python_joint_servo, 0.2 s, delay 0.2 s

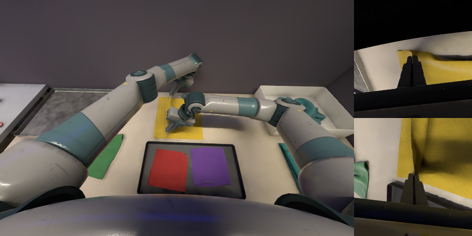R joints 61 26 -85 117 -116 66 -90, 464 59 57, 0 47 -88, -2 -88 -47, 2. L joints 74 -9 -85 34 53 -100 42, 740 55 56, 1 47 -88, -2 -88 -47, 3. Torso joints 749. Base. Camera 129 1 663, 56 2 -83, 3 -100 0
right.servo_j([1.067, 0.452, -1.480, 2.042, -2.033, 1.161, -1.575])
right.gripper.move(0.002)
left.servo_j([1.283, -0.162, -1.477, 0.588, 0.932, -1.746, 0.739])
left.gripper.move(0.003)
torso.move(0.749)
base.move(0.000, 0.000, 0.000)

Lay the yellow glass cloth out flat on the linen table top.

right.servo_j([1.010, 0.551, -1.477, 2.066, -2.043, 1.060, -1.664])
left.servo_j([1.246, -0.169, -1.534, 0.679, 0.839, -1.731, 0.904])
left.gripper.move(0.002)
